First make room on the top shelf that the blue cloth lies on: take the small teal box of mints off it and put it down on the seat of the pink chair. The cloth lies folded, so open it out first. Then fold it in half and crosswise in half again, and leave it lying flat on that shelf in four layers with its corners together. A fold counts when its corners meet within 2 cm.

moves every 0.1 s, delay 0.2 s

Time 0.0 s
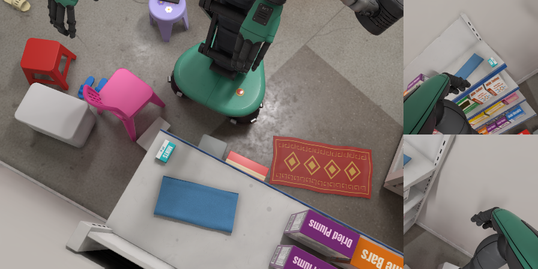C573 R433702389500600500453500412096t515488623i521606624m504606625r487607622l472604602e428698482 L534700368500600500548500588096t515512623i521394624m504394625r487393622l472396602e619697390

hold
Rm500498500
Ri498500500m500481499r500489501l500498501
Ri496500500m500456485r500458494l502476507
Ri495500500m502444462r502436467l506446496
Rm502457456r503448447l507438468
Ri498500500m502481468r502476454l504461454
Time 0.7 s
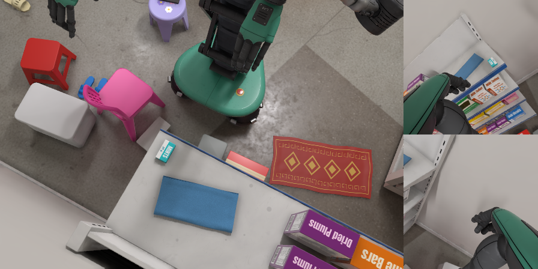C573 R433702389500600500453500412087t515488623i518605624m504574618r487579621l473591608e428698482 L534700368500600500548500588096t515512623i521394624m504394625r487393622l472396602e619697390

Rm501495486r501496475l502487462
Rm500499493r500500493l500501484
Rm500500495l501500495
R501500500r500500498
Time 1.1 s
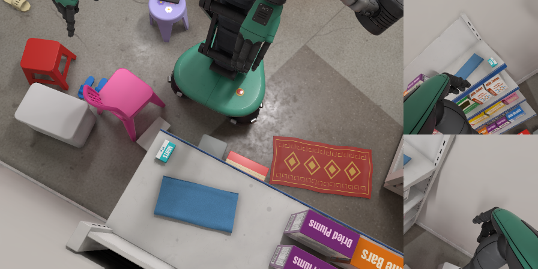C573 R433702389500600500453500412072t515488623i516605624m506544579r490540569l478539563e428698482 L534700368500600500548500588096t515512623i521394624m504394625r487393622l472396602e619697390

R504501498499499498500l501500498
R508502494497499495500
R514503489496498492500l500500499
R520505486494497489500e501504497
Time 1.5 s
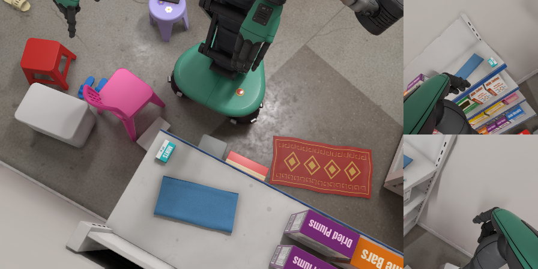C573 R435703388503600498454499411072t515488623i516605624m506544574r490540566l479539560e428699482 L534700368500600500548500588096t515512623i521394624m504394625r487393622l472396602e619697390

R527505483492497486500e500504499
R532505481491497482500e500507498
R538501479490497477500e501506496
R542500479490497472500e501510497
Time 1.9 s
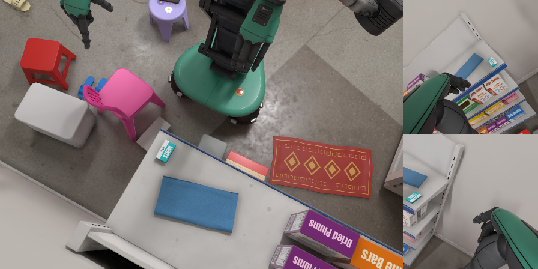C573 R444705382520598490457499410072t515488623i516605624m506544574r490540566l479539560e428701481 L534700367500600500548500588096t515512623i521394624m504394625r487393622l472396602e618698390

R545496480490498467500e501511497
R547490480490499463500e502515496
R546483481491500459500e502514497
R542478483493502454500e502516498
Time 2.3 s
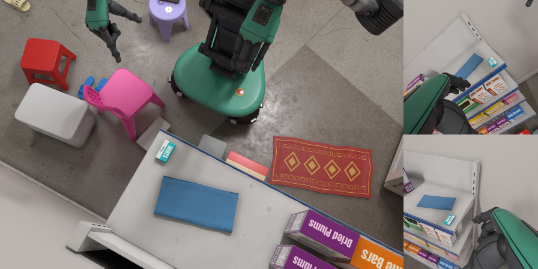C573 R464703372558578479461504408072t515488623i516605624m506544574r490540566l479539560e429704480 L534700368500600500548500588096t515512623i521394624m504394625r487393622l472396602e619697390

R534471484495504449500e503517496
R524467485498505445500e504520496
R510465484500506442500e504519497
R495467483502507438500e504519499
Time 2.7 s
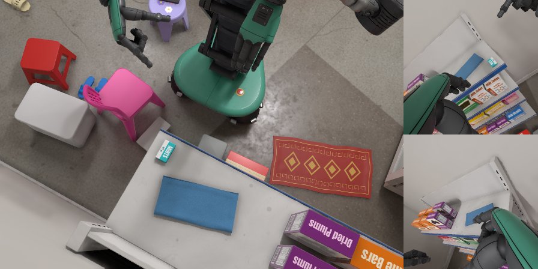C573 R483688364595512470468524408072t515488623i516605624m506544574r490540566l479539560e431712477 L534700368500600500548500588096t515512623i521394624m504394625r487393622l472396602e619697390

R479473482505508435500e505520498
R465481482509508433500e506520498
R458490483511507434500e505516498
R461495485512504440500
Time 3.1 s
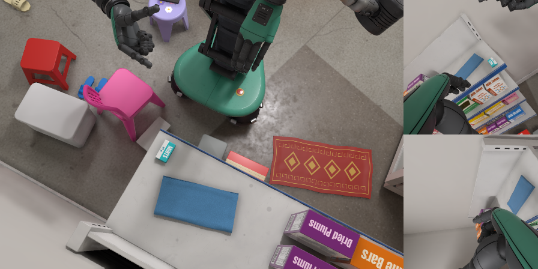C573 R477674357572443460490548413072t515488623i516605624m506544574r490540566l479539560e432718476 L534700368500600500548500588096t515512623i521394624m504394625r487393622l472396602e618697390

R469501487513501447500
R476503489512499453500e502499496
R482507490513498457500e502498496
R487514490515497459500e502497495
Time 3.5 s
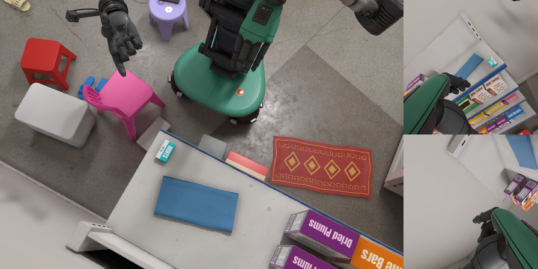C573 R458672349501418443536553424072t515488623i516605624m506544574r490540566l479539560e434722475 L534700367500600500548500588096t515512623i521394624m504394625r487393622l472396602e618697390

R492519490516497461500e501495496
R496524491517497462500e501495496
R501527492518497464500e501494496
R507529494519496466500e501494496
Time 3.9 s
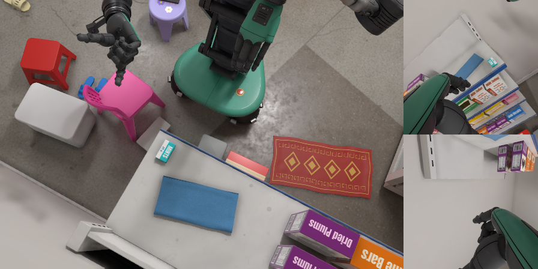C573 R453681344462445426567539437072t515488623i516605624m506544574r490540566l479539560e434720473 L534700368500600500548500588096t515512623i521394624m504394625r487393622l472396602e618697390

R512531497519496469500e501496497
R516530500519496471500e501496497
R518529503519496474500
R518528505520497476500
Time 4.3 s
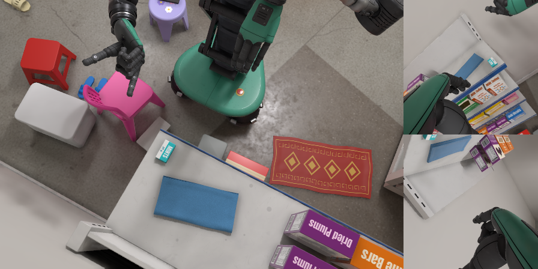C573 R456694342450483415583521448072t515488623i516605624m506544574r490540566l479539560e435719472 L534700367500600500548500588096t515512623i521394624m504394625r487393622l472396602e619697390

R516529506520498478500
R513529506520499480500
R509529507521500483500
R506528508520501486500
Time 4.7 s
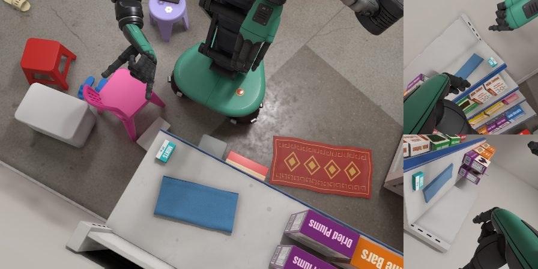C573 R464710345456530415589503455072t515488623i516605624m506544574r490540566l479539560e435717470 L534700368500600500548500588096t515512623i521394624m504394625r487393622l472396602e619697390

R502525509518502489500e504503495
R500520508515502492500e504504496
R500515506511502494500e504503495
R500509504507501496500
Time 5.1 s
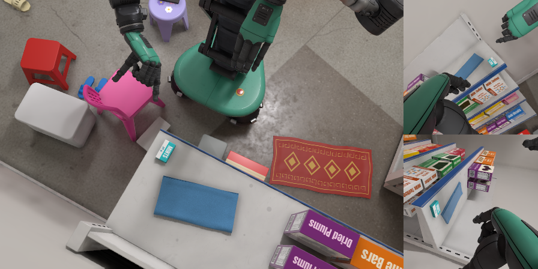C573 R465722349462558428589500454072t515488623i516605624m506544574r490540566l479539560e437718469 L534700367500600500548500588096t515512623i521394624m504394625r487393622l472396602e619697390

R500505503504500498500
R499501501
hold
hold
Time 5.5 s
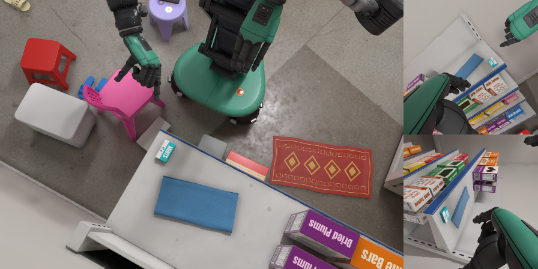C573 R466725350464564432588500453072t515488623i516605624m506544574r490540566l479539560e437718468 L534700367500600500548500588096t515512623i521394624m504394625r487393622l472396602e618697390

hold
R505506491t500505501i500495501
R510513480500501500500t500511501i499489501
R515521469t500511501i500488501
R518525462t500513500i500487500
